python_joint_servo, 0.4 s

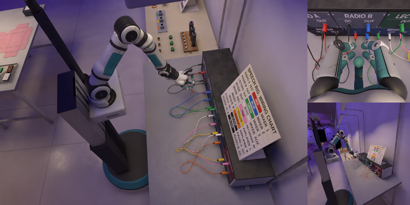R joints -13 37 126 -144 27 -51, 618 62 1041, 66 -12 -74, -69 -47 -54, 27, tips 0 -24 147, 23 -8 147, 11 15 147, 12 -17 93, -17 -5 146. Torso joints 876. Base. Camera 301 -763 2225, 3 54 -84, 96 -24 -13
arm.servo_j([-0.228, 0.643, 2.196, -2.521, 0.471, -0.886])
arm.gripper.move(0.027)
arm.move_thumb(0.000, -0.024, 0.147)
arm.move_index(0.023, -0.008, 0.147)
arm.move_middle(0.011, 0.015, 0.147)
arm.move_ring(0.012, -0.017, 0.093)
arm.move_little(-0.017, -0.005, 0.146)
torso.move(0.876)
base.move(0.000, 0.000, 0.000)

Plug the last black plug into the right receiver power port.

arm.servo_j([-0.210, 0.499, 2.377, -2.576, 0.496, -0.840])
arm.move_thumb(0.000, -0.025, 0.147)
arm.move_middle(0.011, 0.015, 0.146)
arm.move_little(-0.018, -0.005, 0.146)
